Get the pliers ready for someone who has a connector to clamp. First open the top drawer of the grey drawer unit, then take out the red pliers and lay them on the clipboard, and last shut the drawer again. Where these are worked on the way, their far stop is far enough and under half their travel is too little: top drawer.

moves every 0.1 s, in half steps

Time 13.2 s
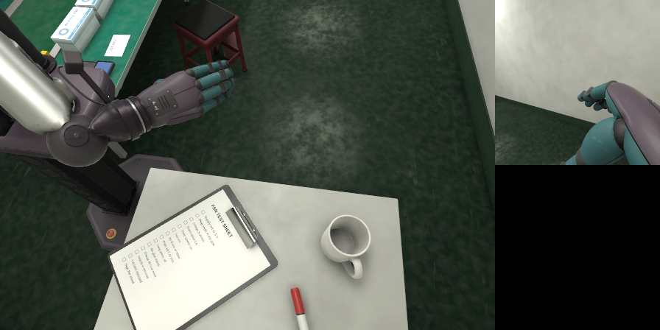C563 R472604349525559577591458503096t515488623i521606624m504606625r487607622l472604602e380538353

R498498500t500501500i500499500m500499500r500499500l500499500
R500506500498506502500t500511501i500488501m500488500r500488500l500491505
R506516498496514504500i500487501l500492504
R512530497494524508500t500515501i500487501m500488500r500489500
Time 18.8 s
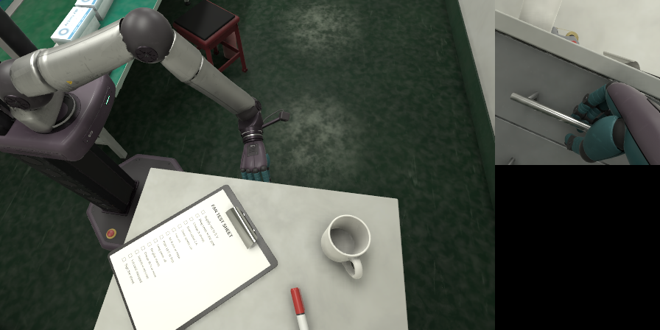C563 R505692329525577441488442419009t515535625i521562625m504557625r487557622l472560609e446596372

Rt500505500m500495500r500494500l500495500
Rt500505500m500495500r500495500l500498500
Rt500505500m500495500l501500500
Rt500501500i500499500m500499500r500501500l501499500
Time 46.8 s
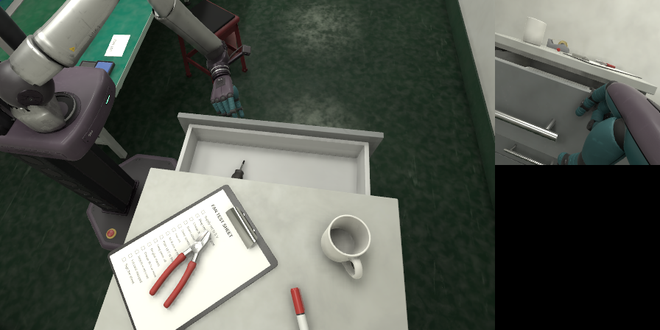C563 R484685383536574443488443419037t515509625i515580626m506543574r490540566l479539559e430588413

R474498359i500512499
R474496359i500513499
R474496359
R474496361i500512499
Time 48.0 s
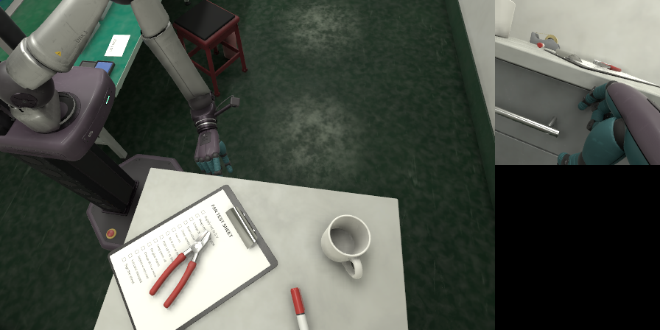C563 R476684335535574442487443419043t515509624i515590625m506543574r490540566l479539559e435580395

R495498474i500497501
Ri500498501
Ri499501500
R498502492
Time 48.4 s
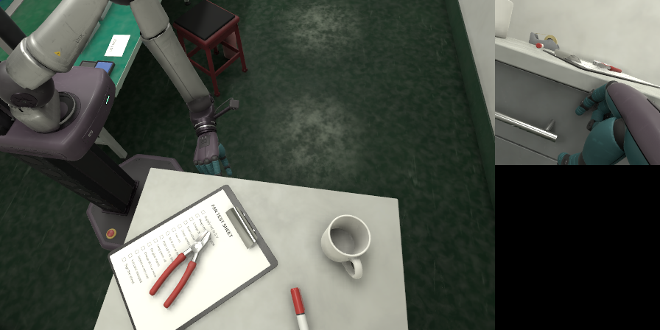C563 R475684333535573442487442419038t515509624i515581626m506543574r490540566l479539559e435580394

Ri499505500
Ri499506500
R500496508504500500500i499507500
R504488532512500499500i499508499
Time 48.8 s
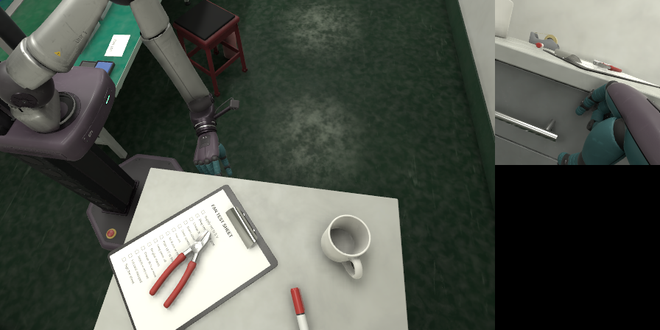C563 R476684334535574443487443419039t515509625i515583626m506543574r490540566l479539559e435579394

R509468560520502499500
R513442583528502498500i500502500
R515420589530502498500i500497500
R513404583532502498500
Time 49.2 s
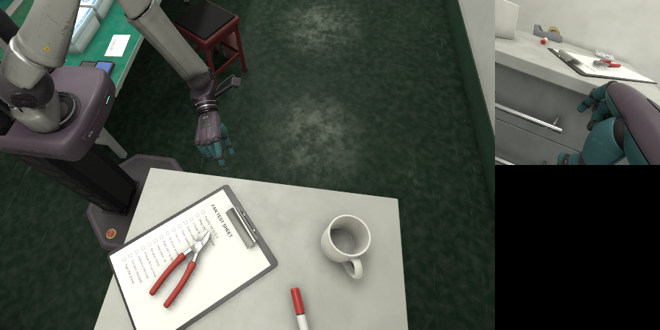C563 R478675347535581454486456411041t515509624i515587625m506543574r490540566l479539559e428568392

R512406569530500498500i500497500
R509418554524500499500
R506444536518500499500
R503468520
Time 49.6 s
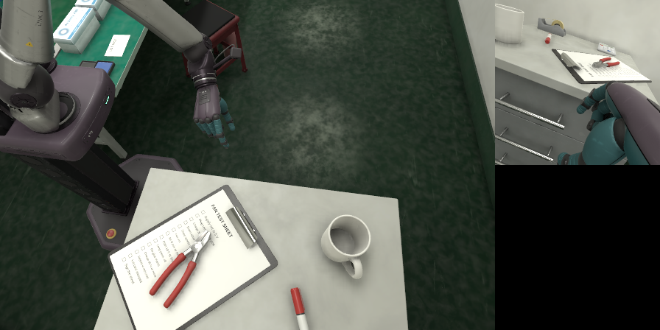C563 R479663357536587465485468406040t515509624i515585625m506543574r490540566l479539559e416555387

hold
hold
hold
hold
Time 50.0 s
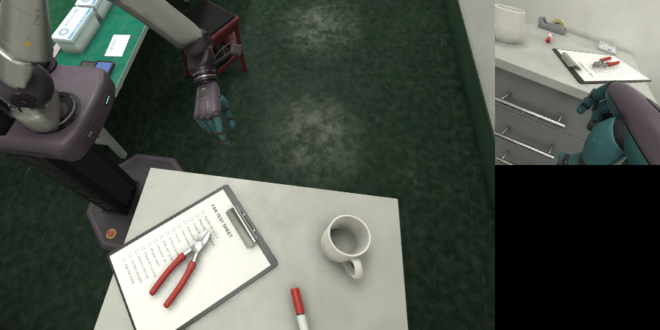C563 R479662357535587466485469406040t515509624i515585625m506543574r490540566l479539559e415554386

hold
hold
hold
hold
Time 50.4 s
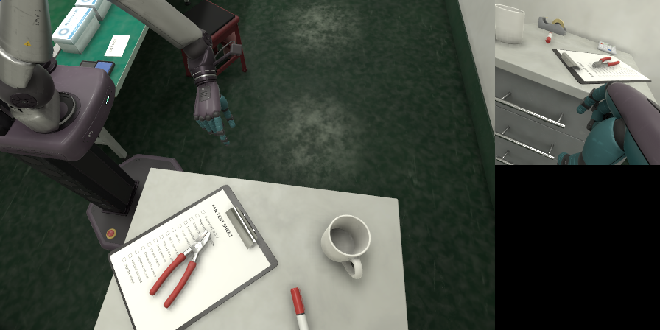C563 R479662357535587466485469406040t515509624i515585625m506543574r490540566l479539559e415554386

hold
hold
hold
hold
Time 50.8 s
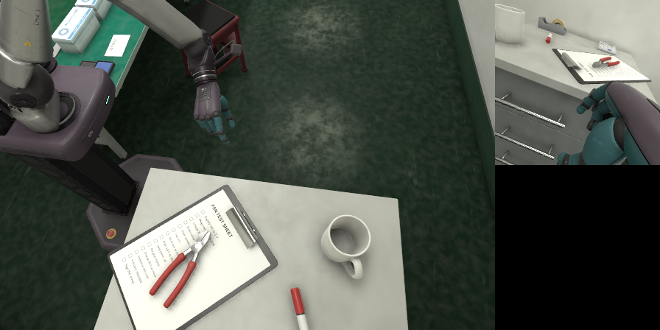C563 R479662357535587466485469406040t515509624i515585625m506543574r490540566l479539559e415554386

hold
hold
hold
hold
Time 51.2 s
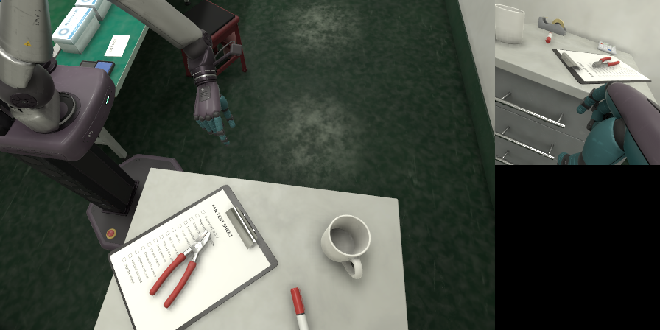C563 R479662357535587466485469406040t515509624i515585625m506543574r490540566l479539559e415554386

done
